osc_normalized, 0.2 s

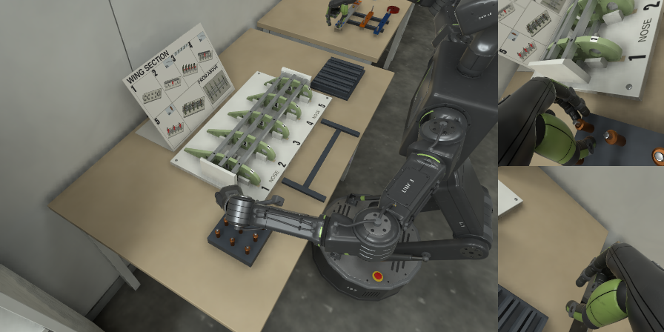R 474 -445 183, 0 1 -100, 100 -1 0, 11, tips 15 28 125, 15 65 126, 7 43 74, -10 40 66, -22 39 60. L 489 473 36, 7 -2 -100, -65 76 -6, 27, tips 15 -26 124, 23 -68 125, 6 -68 125, -10 -40 66, -22 -39 60. Base. Camera 239 909 884, 26 -56 -78, -90 -43 0

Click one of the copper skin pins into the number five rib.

[0.000, 0.000, 0.000, 0.000, 0.000, 0.000, 0.77, 0.000, 0.000, 0.000, 0.000, 0.000, 0.000, 0.000, 0.000, 0.000, 0.000, 0.000, 0.000, 0.000, 0.000, 0.000, 0.000, 0.000, 0.000, 0.000, 0.000, 0.000, 0.60, -0.001, -0.025, 0.000, 0.000, 0.032, 0.000, 0.000, 0.022, 0.001, 0.000, 0.000, 0.000, 0.000, 0.000, 0.000, 0.000, 0.000, 0.000]
